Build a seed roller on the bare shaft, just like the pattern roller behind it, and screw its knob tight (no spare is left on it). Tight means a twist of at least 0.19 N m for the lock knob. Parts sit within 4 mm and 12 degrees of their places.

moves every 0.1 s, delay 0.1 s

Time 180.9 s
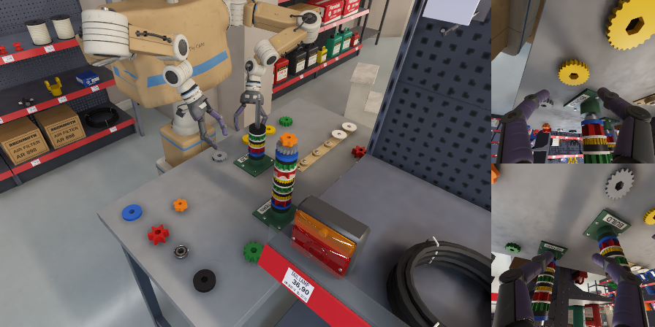C540 R478643451548586484533499595059t500462646i500537646e422554424 L504671510491586450599501485074t500546646i500455647e558590564

R474512463500509501500
R474511463499509501500
R473511463499509500500e458515487
R473510464499509500500
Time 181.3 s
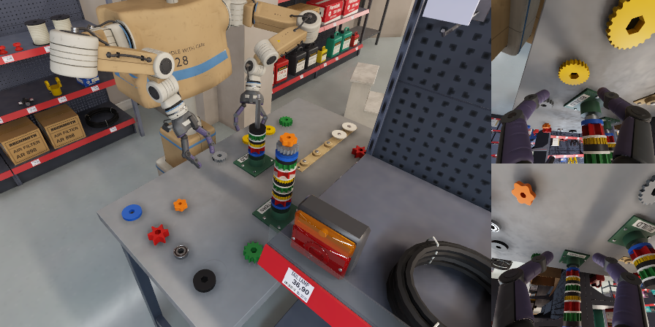C540 R468649435545587478544499590060t500461646i500538647e406561415 L503671510491586450599501484074t500546646i500455647e558590564

R474510463499509500500
R475511463500509500500
R474512463500508500500
R474511463499508500500
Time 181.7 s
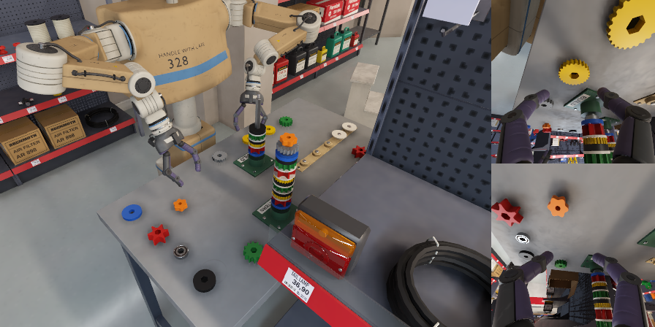C540 R457654419542587473555500584060t500461646i500538647e387568412 L503671510491586450599501484074t500546646i500455647e558590564

R475511464499508500500
R476511464499507500500
R476511465499506500500
R478510468500504500500
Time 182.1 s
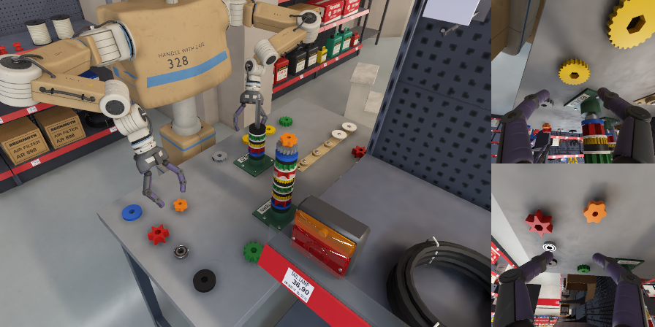C540 R448659405539587469563500578060t500461646i500538647e371575414 L503671510491586450599501484074t500546646i500455647e558590564

R480510473500503500500
R485510479
R489512484
R494511491
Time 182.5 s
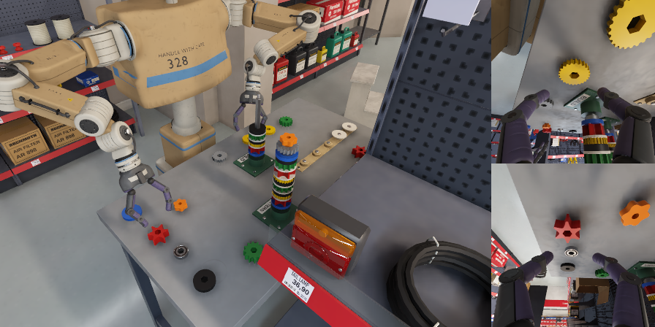C540 R438665391537587467567500574060t500461646i500538647e362579417 L503671510491586450599501484074t500546646i500455647e558590564

R498511497
R500506501
hold
hold
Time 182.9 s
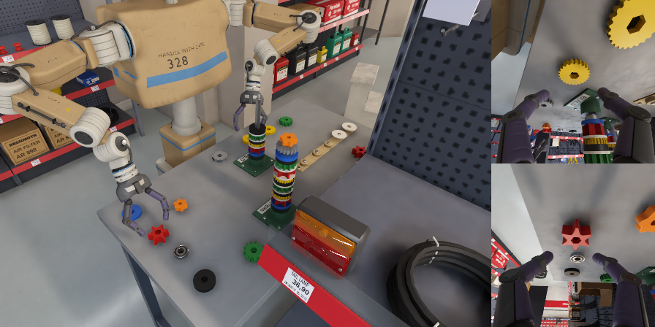C540 R437669388537587467567500574060t500461646i500538647e362581417 L503671510491586450599501485074t500546646i500455647e558590564

hold
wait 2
R501498502
R502497502
hold
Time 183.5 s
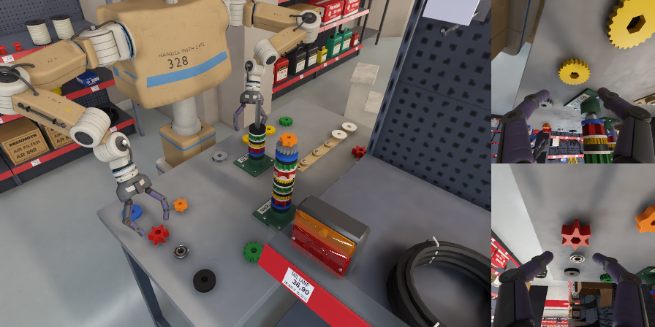C540 R437669389537587466567500574060t500461646i500538647e362581417 L503671510491586450599501484074t500546646i500455647e558590564

R501498501
hold
hold
L501505501
R500498502 L501512501
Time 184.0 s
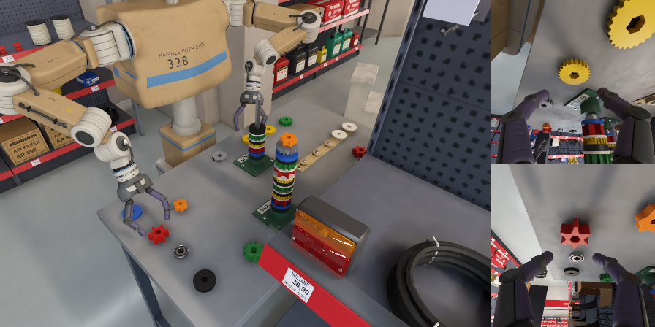C540 R438669388537587466567500574060t500461646i500538647e363581417 L503671510491586450599501485074t500546646i500455647e558590564

L502518501
L502519501
L501518501
L500514501
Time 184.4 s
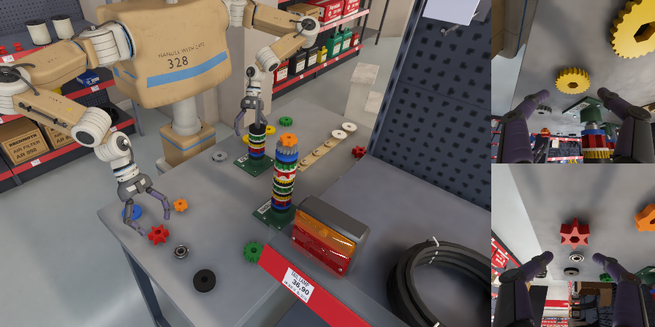C540 R438669389537587466567500574060t500461646i500538647e363581417 L504678509491586450599501484074t500546646i500455647e558597568

L500507501
L500502501
hold
hold
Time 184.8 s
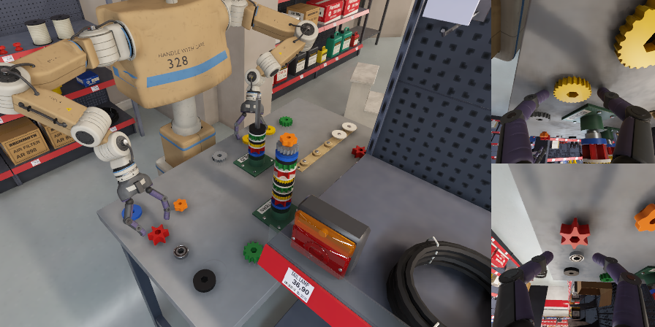C540 R437669389537587466567500574060t500461646i500538647e363581417 L504682509491586450599501484074t500545646i500455647e558600570

Lt500488500i500512500
hold
Lt500488500i500512500
Lt500489500i500511500
Lt500496500i500505500
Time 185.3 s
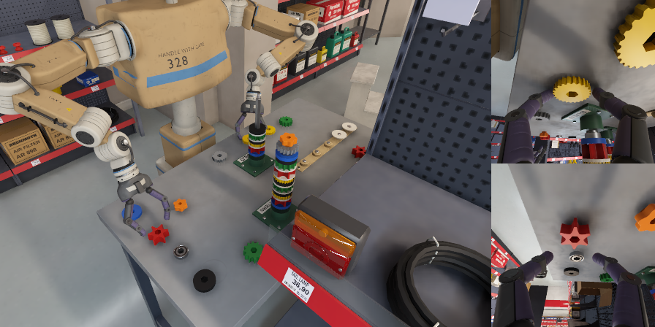C540 R438669389537587466567500574060t500461646i500538647e363581417 L504682509492586450599501485057t500537646i500463647e558600570

Lt500494499i500510498
Lt500491498i500514497
hold
Lt500490498i500513498
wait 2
L499500502
L499498502
L499496503
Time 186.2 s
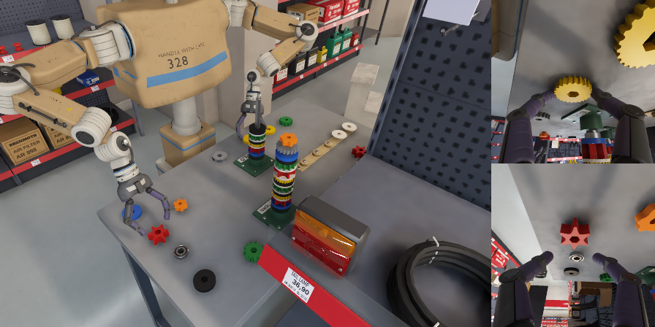C540 R438669389537587466567500574060t500461646i500538647e363581417 L504682509492586450599500485051t500534646i500466646e558600570

L499493502
L500488502
L500483501
L501478499e502477490
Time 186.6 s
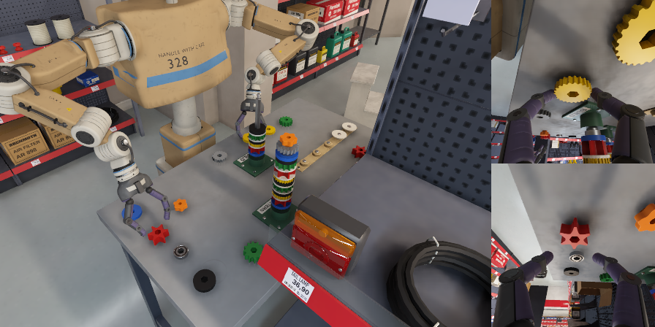C540 R438669389537587466567500574060t500461646i500538647e363581417 L504679510491586450599501485051t500534646i500466646e558598569

L503475496
L507471491500498500500
L510469487500496500500
L513464482500493500500e496459484
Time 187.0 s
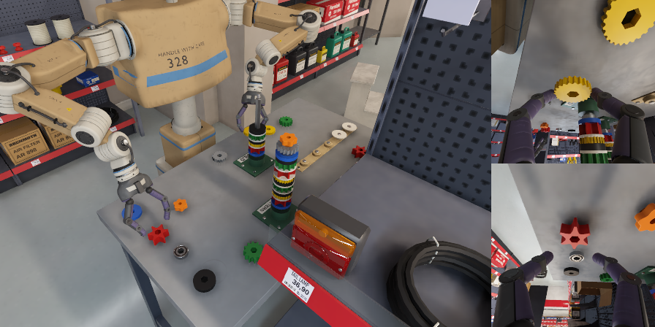C540 R438669389537587466567500574060t500461646i500538647e363581416 L506670507492586450599501485051t500534646i500466646e559588565

L513462481500491500500
L511458483500490500500
L507456486500490500500
L503454490500489500500e483451489
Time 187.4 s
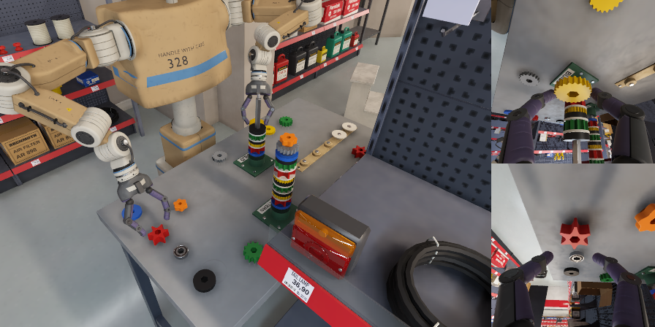C540 R438669388537587466567500574060t500461646i500538647e363581417 L511655500497586449600501497051t500534646i500466646e556571559

L499453493500488500500
L496452495500488500500
L493453497500488500500
L492453498500488500500
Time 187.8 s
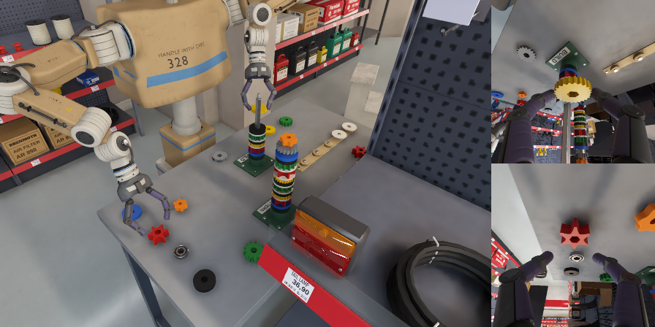C540 R438669389537587466567500574060t500461646i500538647e363581417 L511636496505586449599501513051t500534646i500466646e549551556

L492453499501489500500
L493453497501489500500e475466509
L494454494500490500500
L496460484500491500500
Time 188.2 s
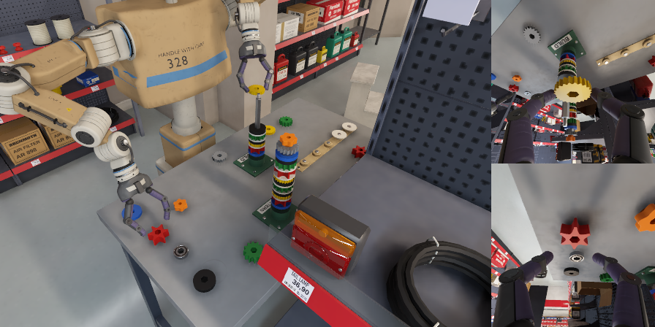C540 R438669389537587466567500574060t500461646i500538647e363581417 L509617494514586451596501529051t500534646i500466646e538535558

L500468473500493500500
L503482466500495500500
L505494466
L505500470
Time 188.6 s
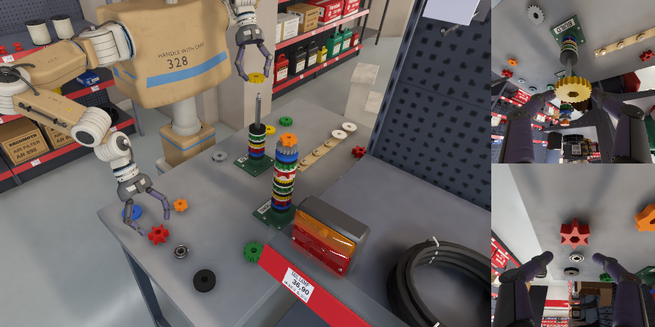C540 R437669389537587466567500574060t500461646i500538647e363581416 L508604484519587453592501539051t500534646i500466646e530530555

L504502476
L502506486
L501508494e499504492
L500506500
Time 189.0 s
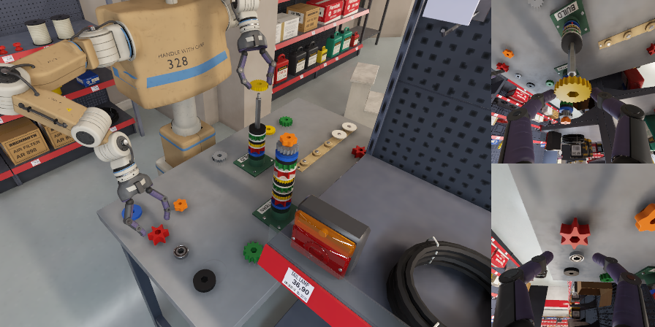C540 R438669389537587466567500574060t500461646i500538647e363581417 L510605473519587454592501539051t500534646i500466646e528532548

hold
hold
hold
L500499501
L500501501
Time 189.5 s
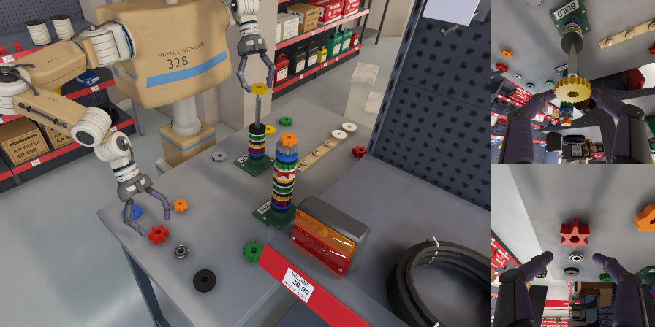C540 R438669389537587466567500574060t500461646i500538647e363581417 L510607473519586453592501539051t500534646i500466646e528532547

L501503501
L501504501
L500504501
L499504502
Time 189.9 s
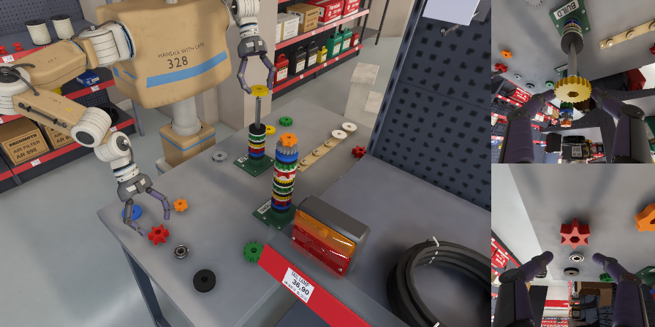C540 R438669389537587466567500574060t500461646i500538647e363581417 L510609473519586453592501539051t500534646i500466646e528533547

L500505502
L500505502
L500504502
L500504502
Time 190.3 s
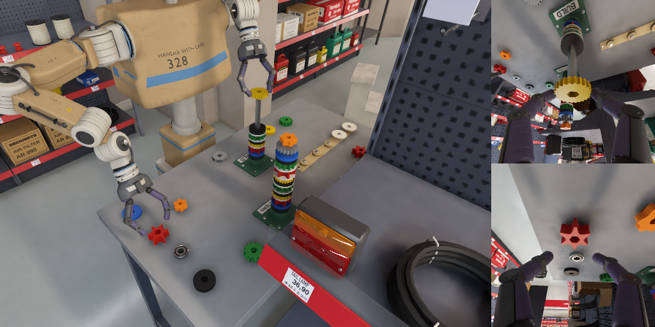C540 R438669389537587466567500574060t500461646i500538647e363581417 L510611473519586453592501539051t500534646i500466646e529534546

L500505502
L500505502
L500504502
L499504502
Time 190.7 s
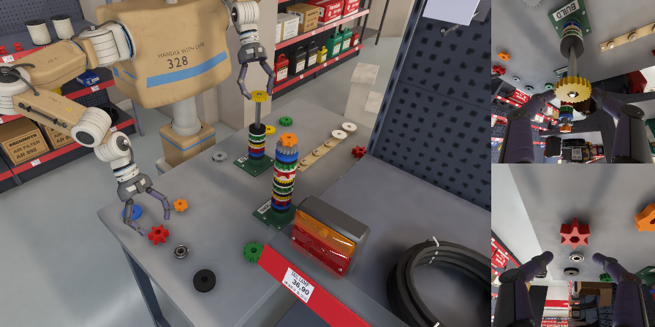C540 R438669389537587466567500574060t500461646i500538647e363581417 L510613473519586453592501539051t500534646i500466646e529536545

L499505502
L499505502
L500504502
L500502502
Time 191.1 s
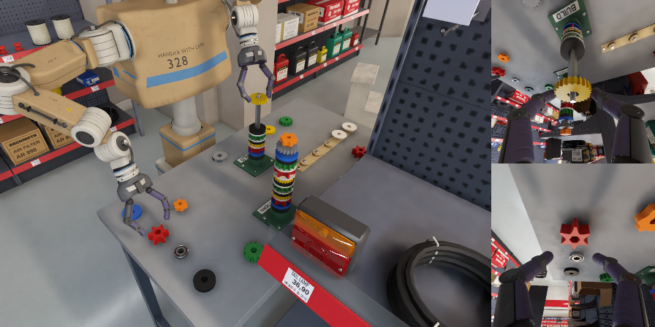C540 R438669389537587466567500574060t500461646i500538647e363581417 L510616473519586453592501539051t500534646i500466646e530537544

hold
hold
hold
hold
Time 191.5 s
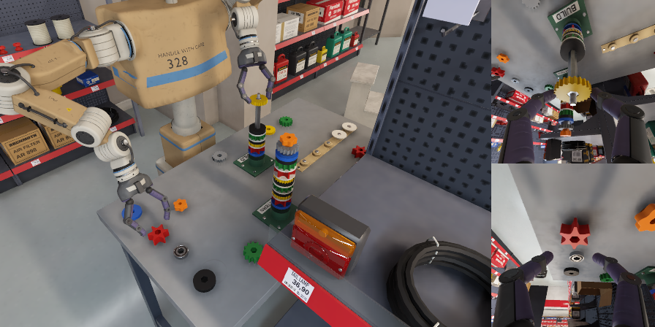C540 R438669389537587466567500574060t500461646i500538647e363581417 L510617473519586453592501539051t500534646i500466646e530537543

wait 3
L500505502
L500512502
L500519502
L500521502
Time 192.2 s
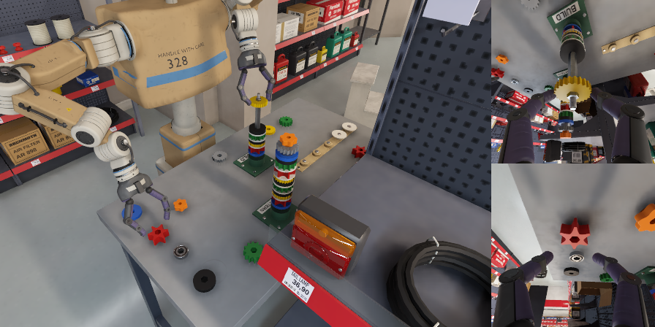C540 R438669389537587466567500574060t500461646i500538647e363581417 L510619473519586453592501539051t500534646i500466646e530539542

L500522503
L500523503e501512491
L499523502
L499522502
